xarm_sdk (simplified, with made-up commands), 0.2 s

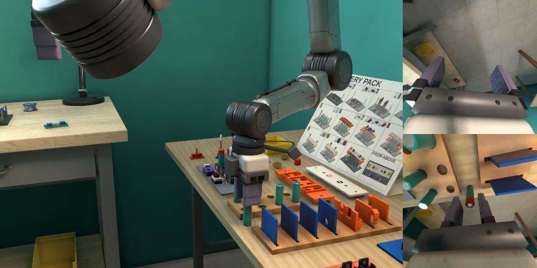R 152 5 70, 0 0 -100, -51 86 0, 33. L 442 193 394, 0 0 -100, 0 100 0, 94. Base. Camera 56 836 439, 22 -94 -26, -97 -23 -1
right.set_servo_cartesian([152.4, 4.9, 69.6, 180.0, -0.2, -149.5])
right.set_gripper_position(300)
left.set_servo_cartesian([441.8, 192.8, 394.2, 180.0, 0.0, -180.0])
left.set_gripper_position(850)
base.move(0.0, 0.0, 0.0)

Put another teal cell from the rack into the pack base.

right.set_servo_cartesian([152.4, 5.0, 60.4, 179.9, -0.1, -149.5])
right.set_gripper_position(74)
left.set_servo_cartesian([441.8, 192.9, 394.2, 180.0, 0.0, -180.0])
